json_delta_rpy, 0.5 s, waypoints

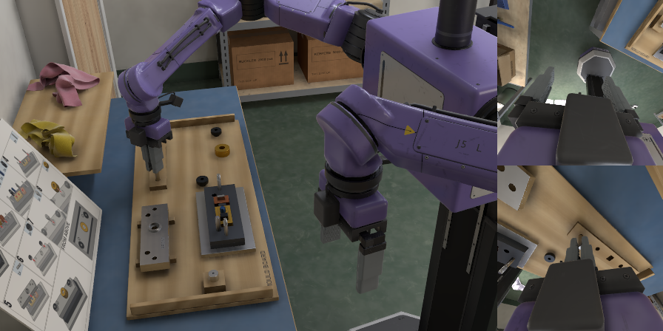R 556 -341 69, 0 0 -100, 61 -79 0, 8. L 401 286 269, 0 0 -100, 0 -100 0, 94. Base. Camera 707 806 837, -26 -78 -57, -94 35 -5

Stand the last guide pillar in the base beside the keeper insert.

{"right": {"position": {"x": -11.0, "y": 14.9, "z": 28.6}, "grip": 0.00}, "left": {"position": {"x": -0.2, "y": 0.1, "z": 0.1}}, "base": {"forward": 0.1, "left": 0.0, "turn_left": 0.0}}
